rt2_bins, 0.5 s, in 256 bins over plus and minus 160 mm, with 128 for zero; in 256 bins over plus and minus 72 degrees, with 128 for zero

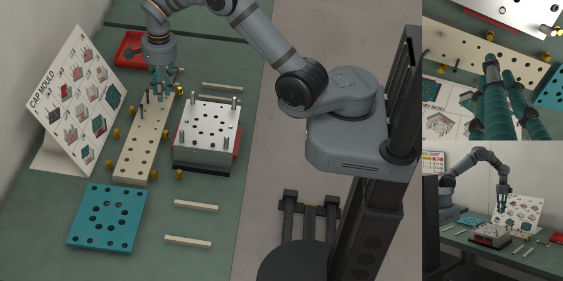R 593 -93 195, -1 0 -100, -91 42 1, 27. Base. Camera 275 1214 1304, 9 -71 -70, -99 -16 4

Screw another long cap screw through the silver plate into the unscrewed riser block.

0 178 93 113 129 128 204 201 128 128 128
